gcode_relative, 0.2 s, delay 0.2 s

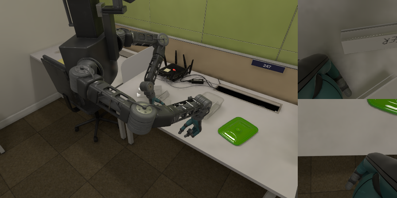R 502 -167 144, -67 -31 -67, 62 27 -74, 22, tips 15 21 125, 15 72 126, 6 44 74, -10 40 66. L 350 166 30, 85 -2 -53, 53 -2 85, 16, tips 15 -20 126, 16 -58 126, 7 -43 72, -10 -40 63. Base. Camera 468 -905 955, -16 77 -61, 98 17 -4

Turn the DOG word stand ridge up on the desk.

T1 G91 G1 X0.0 Y0.0 Z0.0 A0.0 B0.0 C0.0 S21.5
T2 G91 G1 X0.0 Y0.0 Z0.0 A0.0 B0.0 C0.0 S1.0
T2 M100 (thumb) 0.1 -3.9 -0.9
T2 M100 (middle) 0.0 -1.2 0.7
